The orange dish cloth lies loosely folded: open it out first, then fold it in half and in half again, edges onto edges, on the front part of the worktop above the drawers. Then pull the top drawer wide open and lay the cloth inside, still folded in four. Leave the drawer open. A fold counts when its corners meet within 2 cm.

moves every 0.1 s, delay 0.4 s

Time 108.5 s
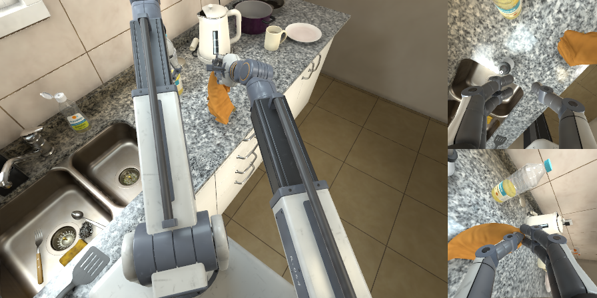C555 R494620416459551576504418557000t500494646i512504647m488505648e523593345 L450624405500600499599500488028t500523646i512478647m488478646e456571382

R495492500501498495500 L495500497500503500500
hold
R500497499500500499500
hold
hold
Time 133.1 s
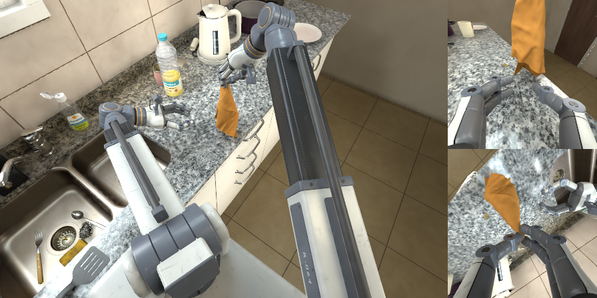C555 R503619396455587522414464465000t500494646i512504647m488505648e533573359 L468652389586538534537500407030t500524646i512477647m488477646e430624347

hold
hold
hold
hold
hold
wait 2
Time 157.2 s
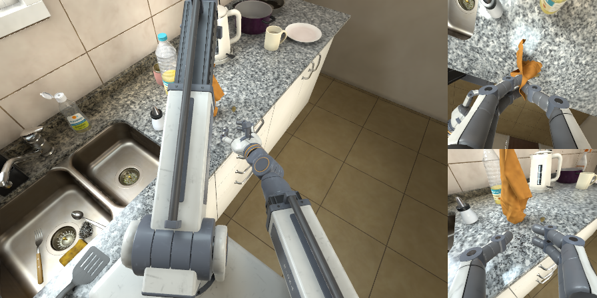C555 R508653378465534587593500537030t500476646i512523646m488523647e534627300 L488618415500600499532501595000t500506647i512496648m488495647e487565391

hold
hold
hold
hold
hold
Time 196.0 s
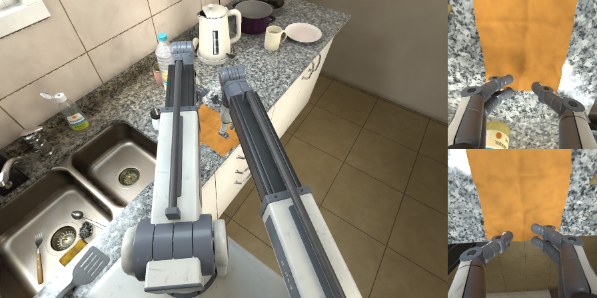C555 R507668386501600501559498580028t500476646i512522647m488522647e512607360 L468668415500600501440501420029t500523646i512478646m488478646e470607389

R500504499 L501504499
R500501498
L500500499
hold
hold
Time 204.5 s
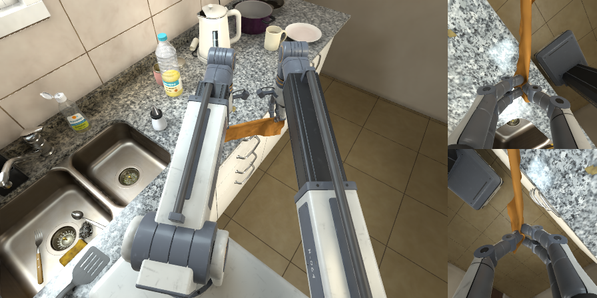C555 R548651389500600500476500597000t500492646i512505647m488505647e547593364 L501652377501600495525494403000t500507646i512494648m488494648e496595356

R508510505501485500500 L518511485494485496500
R506515505501487500500 L514516488494487496500
R503523503501492500500 L509524491495492497500
R498529503501496500500 L503529495496496497500
R489528504502497501500 L493526498496496496500
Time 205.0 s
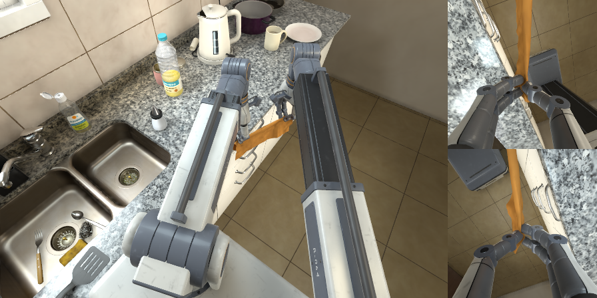C555 R555654393499600502445498583000t500492646i512505647m488505647e555597367 L515655366510598485555482418000t500507646i512494648m488495648e502599350

R479520507504495501500 L484519501495495495500
R471511509505494501500 L477511503495494495500
R468505510506493502500 L475506503495494495500
R467503512507494503500 L473503505496494496500
R468503513508495504500 L473503507497494497500
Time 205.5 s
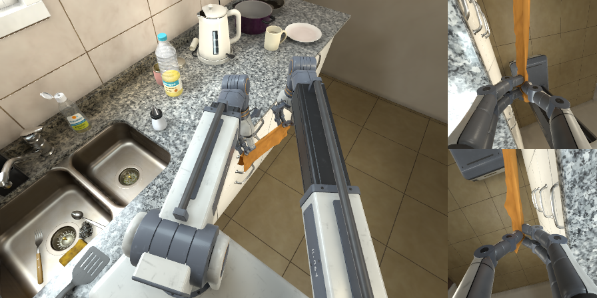C555 R554667395498600504435496576000t500492646i512505647m488505647e552607368 L516667363518596479563472428000t500507646i512494648m488495648e498609352

R468503515509495504500 L473503510498495498500
R469502516509496504500 L473503512499496499500
R472502516510497505500 L475503514
R475501516510499506500 L476503515500499501500
R478501515510499506500 L478502516501499502500
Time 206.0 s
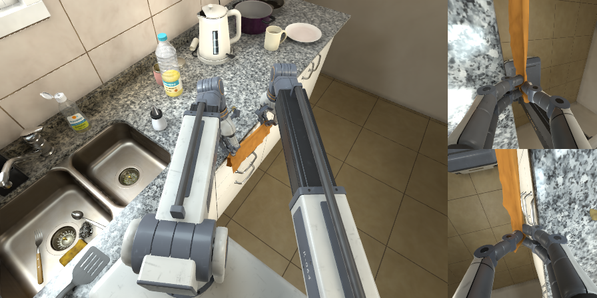C555 R538670402493599514428485568000t500492646i512505647m488505647e542611368 L504671366528592474567462437000t500507646i512494648m488495648e484613357

R479501516510500506500 L478501516502499502500
R480502516511500506500 L479501516502500502500
R480502516511500506500 L480501516502500502500
R483501514509500505500 L482501515
R486500511507500504500 L485501512501500502500
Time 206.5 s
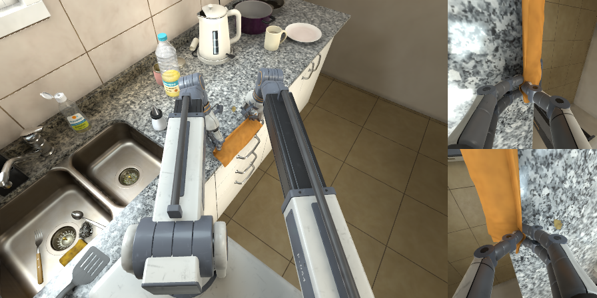C555 R524672411484594530427468561000t500492646i512505647m488505647e535614367 L491673374528593475570462439000t500507646i512494648m488495648e475614364

R492500506505500503500 L492500506
L497499501
hold
hold
hold
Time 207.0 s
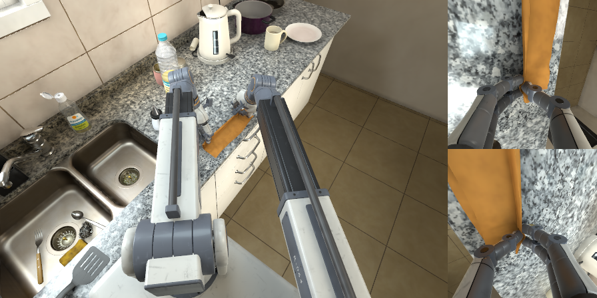C555 R515673418477587543431454556000t500492646i512505647m488505647e532619367 L482674382526594477571465439000t500507646i512494648m488495648e470615371

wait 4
Rt500505498m500495498 Lt500495498i500504498m500504498
Rt500500499i500501499m500500499 Lt500499498i500500498m500500498
Rt500494499i500508499m500508499 Lt500506499i500494499m500493499
Rt500490499i500512499m500511499 Lt500510499i500491499m500490499
Rt500491500i500511500m500510500 Lt500510500i500491500
Ri500506500 Lt500505500
Rt500498500
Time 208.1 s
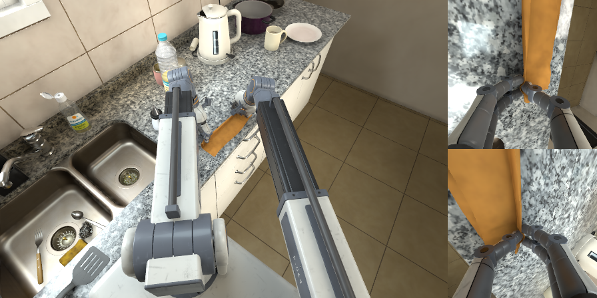C555 R515673419476586544431452555000t500492646i512506647m488506647e532619366 L482674382526594477571466439000t500507646i512493647m488494647e470615370

Li500499500
hold
hold
R502492495 L499492500
R504485492t500495500i500504500m500504500 L497486502t500505500i500496500m500495500
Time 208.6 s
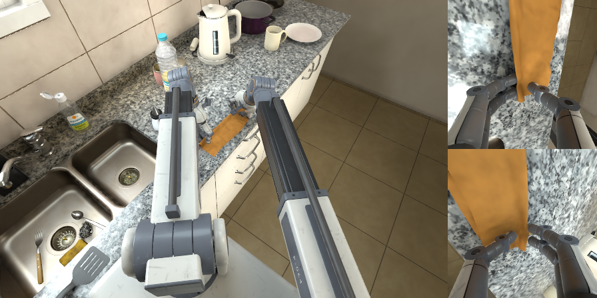C555 R515673419476586544431452555017t500482645i512517646m488516647e532619366 L482674382526594477571466439016t500517645i512484647m488484646e469615370

R508480489t500491500i500509500m500509500 L496481504501499500500t500513500i500487500m500487500
R510481488500500501500 L498482505501497501500t500514500i500486500m500486500
R514484489500501503500 L502485504501493503500
R517489491500502504500 L505489503502488505500
R520492491501502505500 L507492502503484507500
R520492491501502506500 L509493503503483507500m500499500
R522492491501503506500 L510493503503483508500
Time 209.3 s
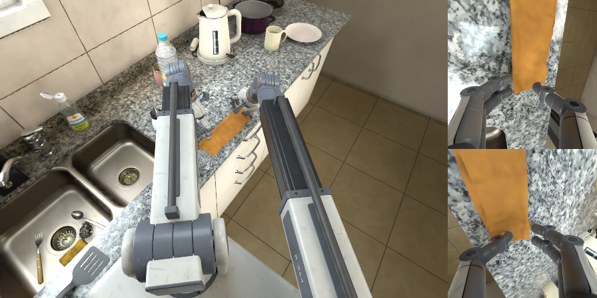C555 R518666415475586544432452555033t500474645i512524646m488524647e536613362 L481668384525594478573467440040t500529645i512472647m488472647e469609372

R521493491501503506500 L510493504503483508500
R522493491501503506500 L510493503503483507500
R522493491501502506500 L510494504503483507500
R521493491501502505500 L510494503502483507500
R521494490501502505500 L510495503503483508500
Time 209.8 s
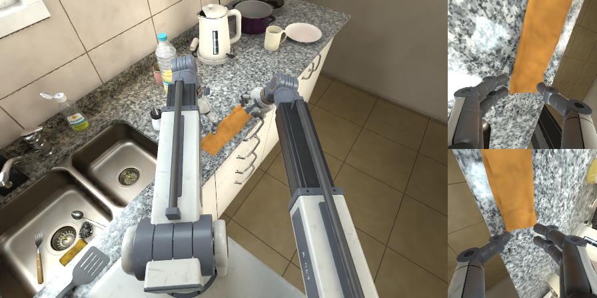C555 R527663411470583546438446557035t500473645i512526646m488525647e545612358 L484664386519597488588477459045t500532645i512469647m488469646e474606368

R521496490500503506500 L511495503503483508500
R522497490501503506500 L511496503503483507500
R521499490502502506500 L511497503502482506500
R522501489504501505500 L510498503501482504500
R523504488505501505500 L511498503500482502500
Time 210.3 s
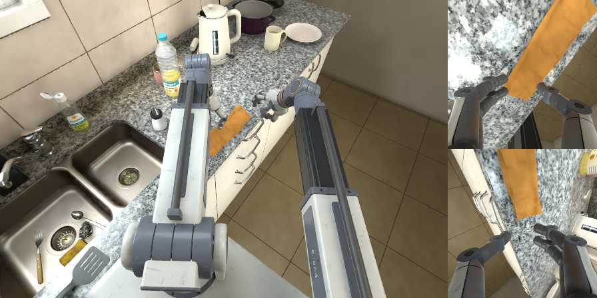C555 R537660407464579549446439558035t500473645i512526646m488525647e557612352 L488662389509600496599491486045t500532645i512469647m488469646e483603365

R524506487506500505500 L511498503500482501500
R524507487507500506500 L511499502500481500500
R524509487507500506500 L511500502500481500500
R523510486507500505500 L511501502500481500500
R523510486507500505500 L511501502500481500500
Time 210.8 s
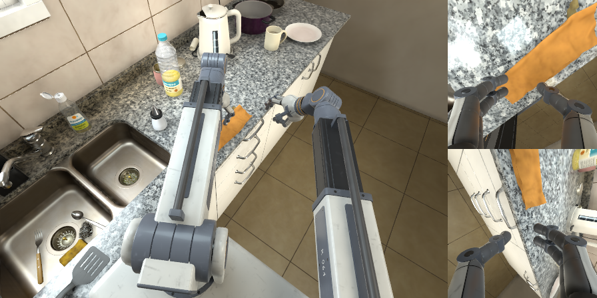C555 R549661402457572554455431557035t500473645i512526646m488525647e572617343 L494661391500600500598500520045t500532645i512469647m488469646e492602366

R523510486507500505500 L511502502500481500500
R523510487507500505500 L512502502500482500500
R523510487507500505500 L511502503500482501500
R522510487506500506500 L511502502500482501500
R520509488505500505500 L510501502500484500500
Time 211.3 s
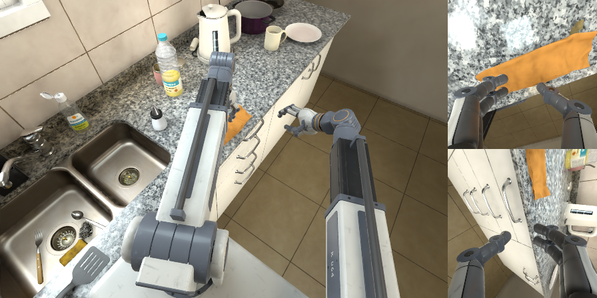C555 R561666396451561562462421547035t500473645i512526646m488525647e584627333 L500662393500600499586500551045t500532645i512469647m488469646e496603368

R516507491505500504500 L508500501501487500500
R510504494 L505500501501491500500
R506501496502500501500 L503500500500495500500
hold
hold
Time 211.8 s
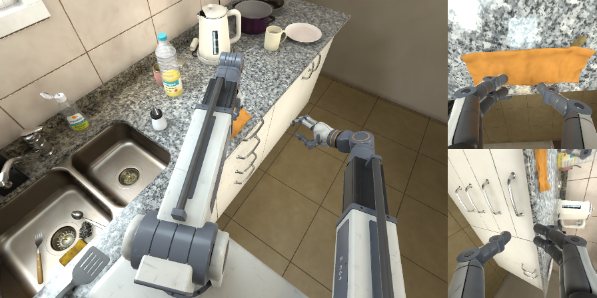C555 R571671390446549568469413539035t500473645i512526646m488525647e595637326 L505664394499600499567501574045t500532645i512469647m488469646e501604370

hold
hold
R500499499
L499498499
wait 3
L498505500
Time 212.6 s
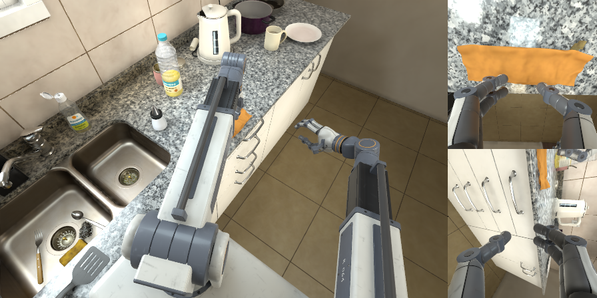C555 R574672389445547569471412536035t500473645i512526646m488525647e596638325 L506664395499600499562501578045t500532645i512469647m488469646e501604370

L495512500500499500500
L493519501
L493521501
L495517501
L497513500
L499509499
L499507499
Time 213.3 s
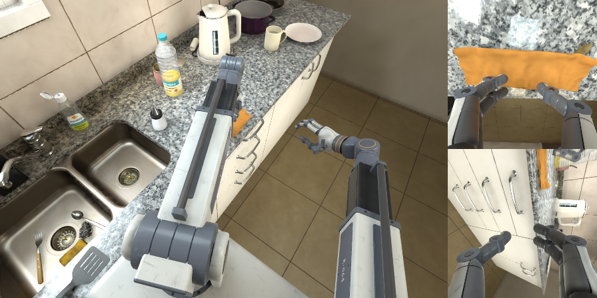C555 R573672389445547569471412536035t500473645i512526646m488525647e596638325 L504670395499600499561501579045t500532645i512469647m488469646e500609371

L500503499
hold
L500500499
hold
hold
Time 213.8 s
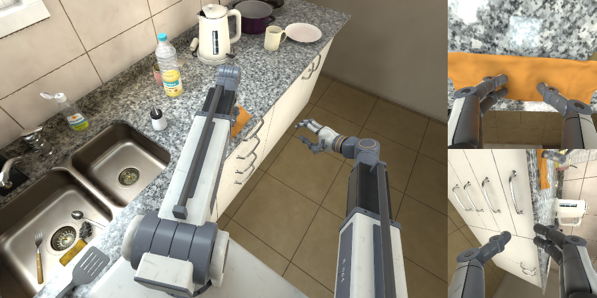C555 R574672389445547569471412536035t500473645i512526646m488525647e596638325 L503676396499600499561501579045t500532645i512469647m488469646e499613371

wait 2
L500501499
Lt500501500
L500502499t500501501
hold
Lt500496500i500505500m500504500
L500501499t500495500
Lm500505500
L500502499t500495500i500505500m500504500
Lt500495500m500504500
Li500504500m500504500
Lt500496500i500504500m500504500
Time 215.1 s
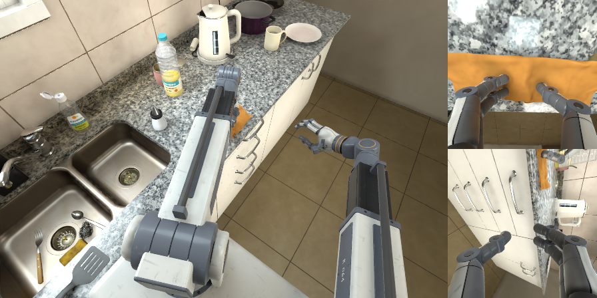C555 R574672389445547569471412536035t500473645i512526646m488525647e596638325 L503676396499600500561501579041t500530645i512472646m488472646e499614371

Lt500496500i500504500m500504500
Lt500496500i500504500m500504500
Lt500496500i500504500m500504500
Lt500496501i500504501m500504501
Li500504501m500504501
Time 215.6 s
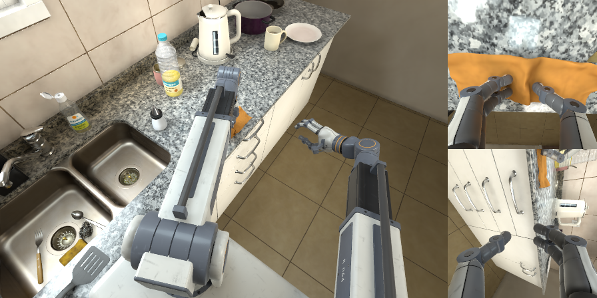C555 R573672389445547569471412536035t500473645i512526646m488525647e596638325 L503676396499600500561501579029t500524645i512478646m488477646e499614371

Lt500496500i500504500m500504500
Lt500495500i500505500m500505500
Lt500495500i500505500m500505500
L500501499t500496500i500504500m500504500
Lt500496500i500504500m500504500
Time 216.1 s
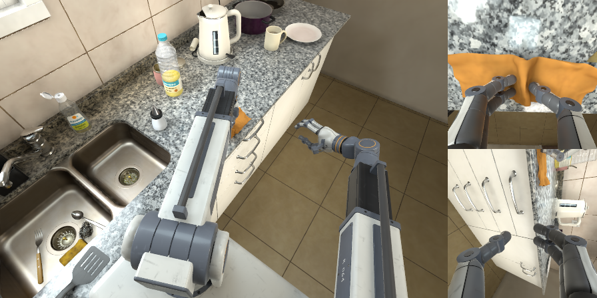C555 R573672389445547569471412536035t500473645i512526646m488525647e596638325 L503676396499600499561501579017t500518645i512484647m488484647e499614371

Lt500496500i500504500m500504500
L499502499i500504500m500504500
Lt500497500i500504500m500504500
Lt500496500i500504500m500504500
L500502500t500501500i500505500m500504500
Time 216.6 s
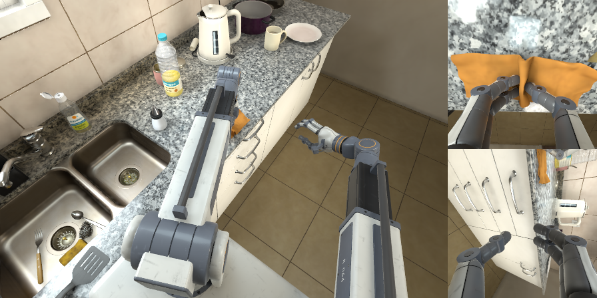C555 R574672389445547569471412536035t500473645i512526646m488525647e596638325 L503676396499600499561501579003t500511645i512490646m488490646e499614371

Lt500501500i500505500m500505500
L500502500i500501500m500506500
Lm500506500
Lt500496498i500504498m500503498
Lt500493498i500506498m500504498
hold
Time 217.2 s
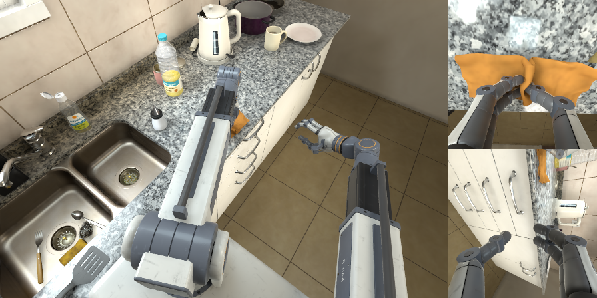C555 R573672389445547569471412536035t500473645i512526646m488525647e596638325 L503676396499600499561501579000t500511646i512495647m488495647e499613371

Lm500504498
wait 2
L500501499
L500498499
L500492499
L500483499t500494497
L500476499
L500475499
L500478499
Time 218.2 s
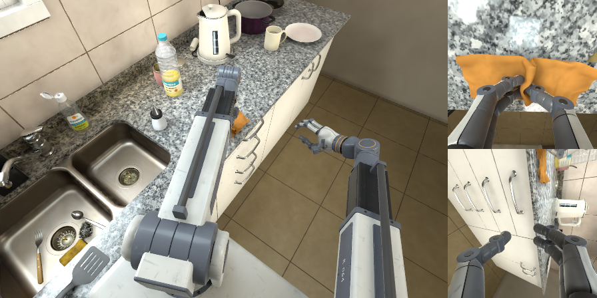C555 R573672389445547569471412536035t500473645i512526646m488525647e596638325 L503675396499600499561501579000t500510646i512495647m488496647e499613371

L500484499
hold
hold
hold
L501491499500502500500
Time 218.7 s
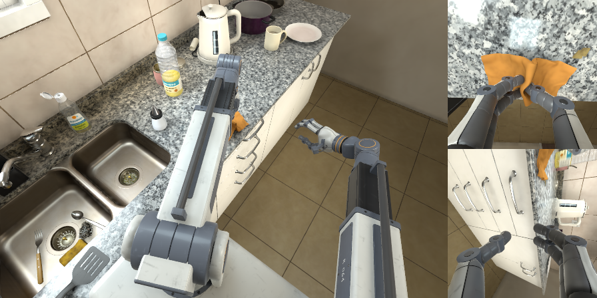C555 R574672389445547569471412536035t500473645i512526646m488525647e596638325 L503665396499600499561501579000t500511645i512495647m488496647e499606371

L501482498501504500500
L502470498501506499500
L502464497500509499500
L506464497500511499500
L509471495500513500500
L512480495500516499500
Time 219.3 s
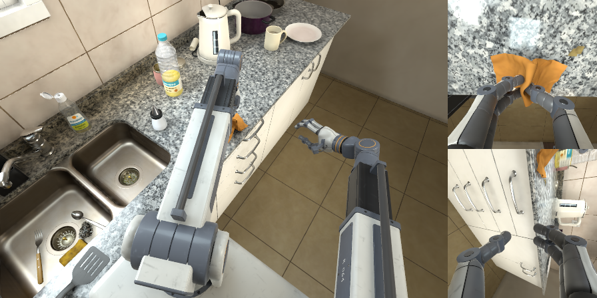C555 R574672389445547569471412536035t500473645i512526646m488525647e596638325 L503661396499600500563501577000t500511645i512495647m488496647e499602370

L512488495500518499500
L513493496500519499500
L514495495500519499500
L515495495500519499500
L516495494500519499500
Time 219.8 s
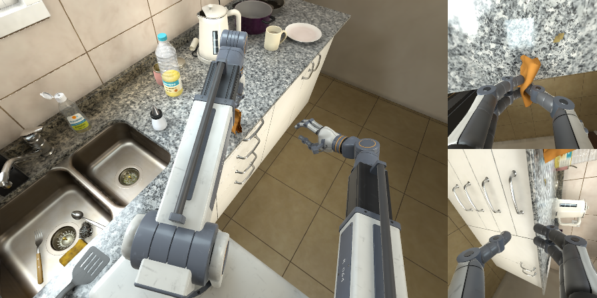C555 R574672389445547569471412536035t500473645i512526646m488525647e596638325 L507647394500600500578500563000t500511645i512495647m488496647e502590369

L516496494500519499500
L515496494499519499500
L515497494499519499500
L516498495500519498500
L517500494500519498500
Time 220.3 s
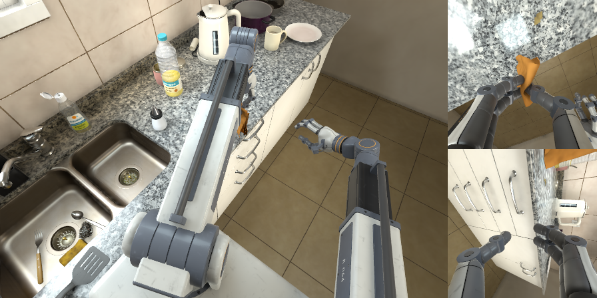C555 R574672389445547569471412536035t500473645i512526646m488525647e596638325 L515644392502600499595498531000t500510645i512495647m488496647e508588368

L518501493500519497500
L518503493500519497500
L519504493500519497500
L518506494499519497500
L517508494499519497500
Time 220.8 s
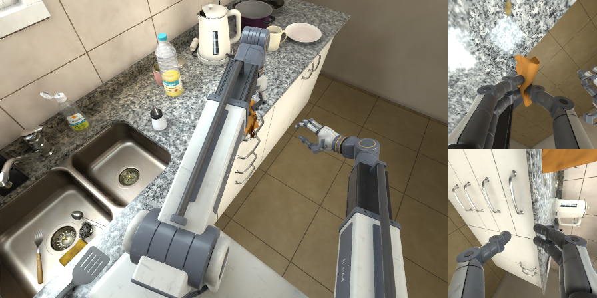C555 R573672389445547569471412536035t500473645i512526646m488525647e596638325 L523644389504600498600496498000t500510645i512495647m488496647e514588367

L515511494499518496500
L512514495500517496500
L509524496499516495500
L505533498498514495500
L497535502497512492500
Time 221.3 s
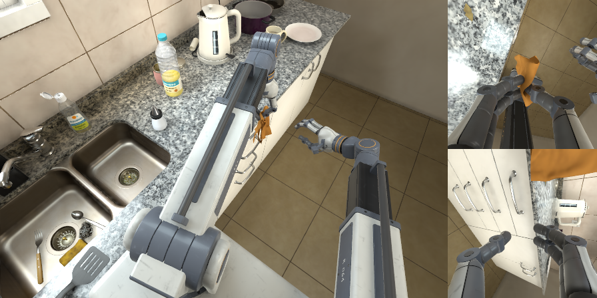C555 R573672389445547569471412536035t500473645i512526646m488525647e596638325 L533648387507600495594491466000t500510645i512495647m488496647e519591366

R499499499 L489531508495509490500
L480522514493505487500
L474514519491502486500
L470509521490500485500
L469508522490500487500
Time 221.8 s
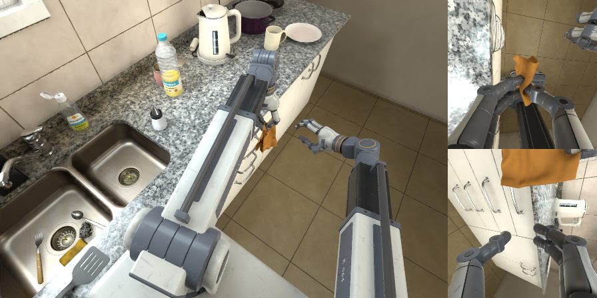C555 R574672389445547569471412536035t500473645i512526646m488525647e596638325 L536660386514598490582483446000t500510645i512495647m488496647e518602368

L468507523493500492500
L467506523
L467506524
L467505524
L469505522501500501500
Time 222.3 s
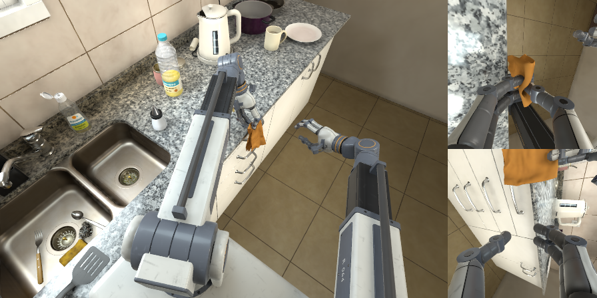C555 R573672389445547569471412536035t500473645i512526646m488525647e596638324 L524669395536590474572456447000t500510645i512495647m488496646e498612385

L472503519502500502500
L476502517504500504500
L478502516504500505500
L481502513504500505500
L484501511503500505500
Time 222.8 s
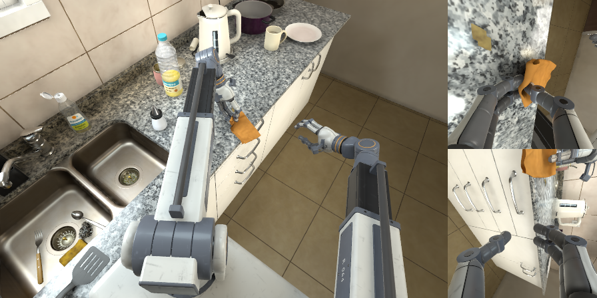C555 R573672389445547569471412536035t500473645i512526646m488525647e596638324 L507672407538588472571453448000t500510645i512496647m488496646e484616398

L491499506
hold
L499498499501500500500
hold
hold
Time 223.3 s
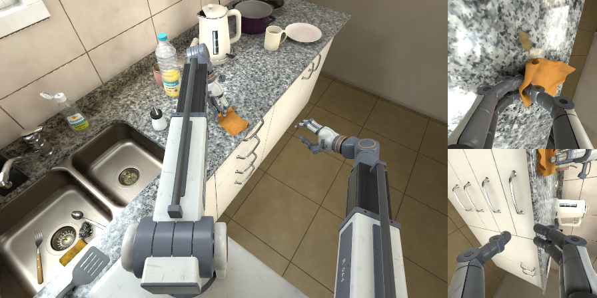C555 R573672389445547569471412536035t500473645i512526646m488525647e596638324 L497674415531592477574461446000t500510645i512495647m488496646e478616403

hold
Lt500495498i500503498m500503499
Lt500501499i500497499m500496500
Lt500507500i500489500m500489500
Lt500509500i500487500m500487500
L500499499m500489500
Lm500494500
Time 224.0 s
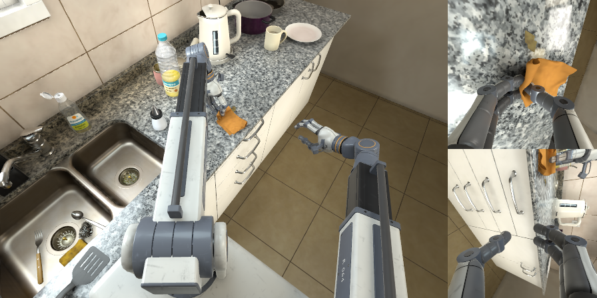C555 R573672389445547569471412536035t500473645i512526646m488525647e596638324 L495674415530593478575462445000t500510645i512495647m488496647e478616403

hold
hold
hold
hold
R498500500 L499491500
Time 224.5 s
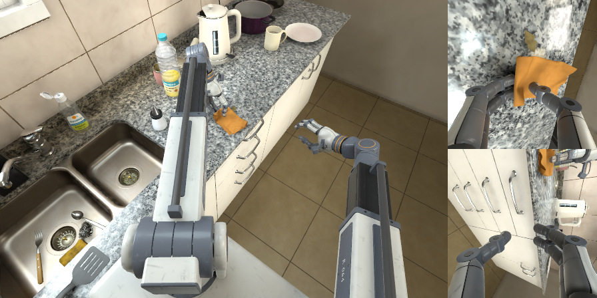C555 R573672389445547569471412536035t500473645i512526646m488525647e596638324 L496674415530593478575462445020t500519645i512482647m488482646e478616403

R496502501501500501500 L498483500
R492506502503500502500 L498475500
R489509504504500502500 L501472498
R484513506505500503500 L513478490501500502500
R480516507506500504500 L526487480503500504500
R477519508507500504500 L537495473504500505500
R475520509508500504500 L539498471504500505500
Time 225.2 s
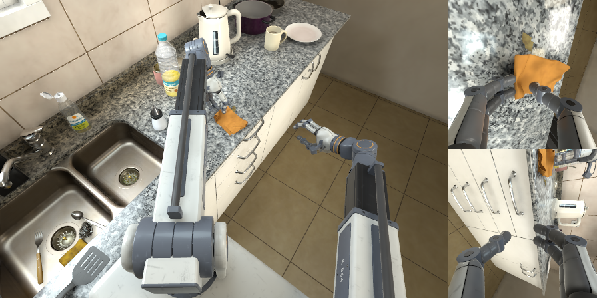C555 R571674390444544570472410534035t500473645i512526646m488525647e595642325 L495667416530593478575462445021t500519645i512482647m488482646e478609403

R474521510508500504500 L539500471503500505500
R475521510508500505500 L536502473503500505500
R476522511508500505500 L529506480502500503500
R478523512507500504500 L521511487502500501500
R480523513506500503500 L513514493
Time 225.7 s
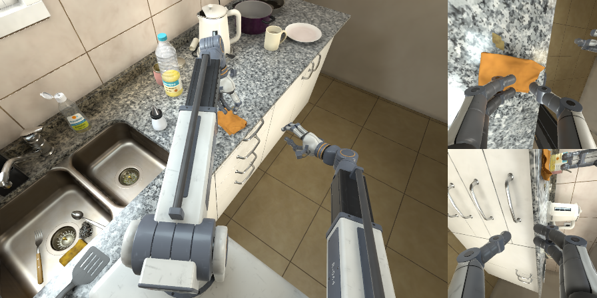C555 R560683395441532574478405524035t500473645i512526646m488525647e587656328 L509663406524596483577471443021t500519645i512482647m488482646e495605389

R483522513 L509515496
R487520512502500501500 L507513499500500500500
R491516510502500501500 L506510500
R494511507 L505508501
R496507505 L504508500
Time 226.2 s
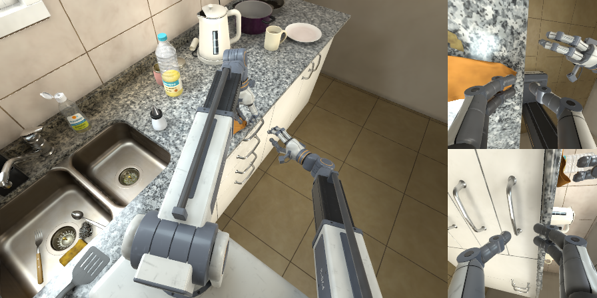C555 R549695401439519577485402512035t500473645i512526646m488525647e579673333 L521668399520597486578476443021t500519645i512482647m488482646e504610382

hold
R499500500
L500498499
hold
hold
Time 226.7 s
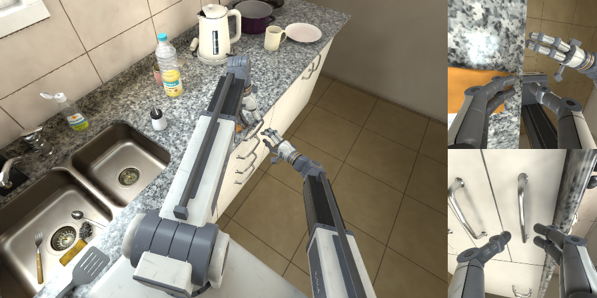C555 R545702406439517578486401510035t500473645i512526646m488525647e577679337 L524674399520597486578476443021t500519645i512482647m488482646e507614383

R498499502 L500492499t500509500i500491500m500491500
R495500505 L499485499
R493500508 L497476501
R491500509 L492473505501501501500
R490500511 L481478512504504504500
R490501511 L470487519506507507500
R491501511 L463492524507508509500
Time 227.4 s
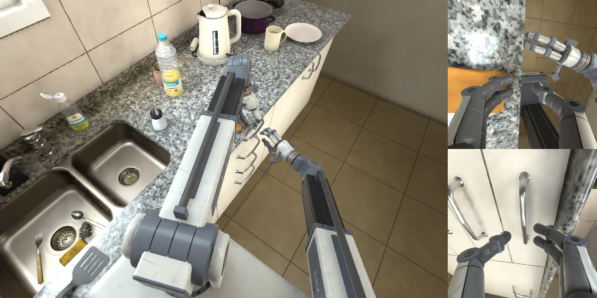C555 R544702407439517578486402510035t500473645i512526646m488525647e576679338 L524672399520597486578476443033t500526645i512476647m488476646e506612383

R491501511 L461494526508508509500
R491500511 L464495524508507508500
R491500510 L468496521507506507500
R492500509 L477496515505504506500
R493500507 L486497509503503504500
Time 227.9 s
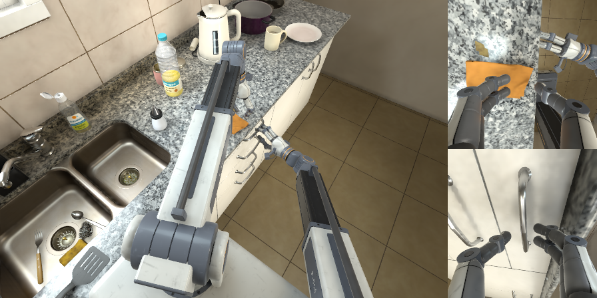C555 R540703413439517578486402510035t500473645i512526646m488525647e572681343 L513663407511599491575486435038t500528645i512473647m488473646e502604386

L493498503
R499499500
hold
L501498499
hold
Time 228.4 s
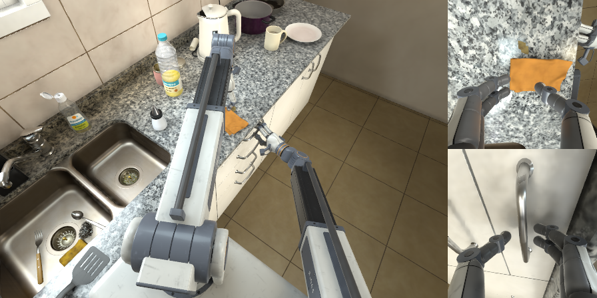C555 R536704418439517578486402510035t500473645i512526646m488525647e569682348 L499662416500600500569500428038t500528645i512473647m488473646e496602390

hold
Rt500504500i500496500m500496500
Rt500505500i500495500m500495500
Rt500505500m500495500
Rt500505500i500495500m500495500
